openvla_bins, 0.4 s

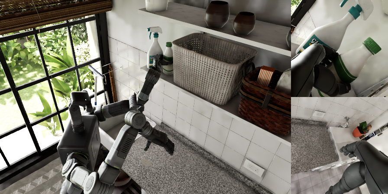R 61 245 1047, -1 82 58, 100 1 -1, 96, tips 15 -12 123, 21 106 124, 4 106 125, -13 107 122, -28 104 102. L 139 -230 1358, 81 -26 52, 57 51 -64, 61, tips 16 -11 125, 20 -87 127, 4 -86 125, -13 -86 122, -27 -88 110. Camera 1412, 0 -82 -58

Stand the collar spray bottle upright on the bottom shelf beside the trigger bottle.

128 128 128 128 128 128 255 128 128 128 128 128 128 128 128 128 128 128 128 128 128 128 127 129 128 128 128 128 121 127 128 128 128 128 128 128 128 128 128 128 128 128 128 128
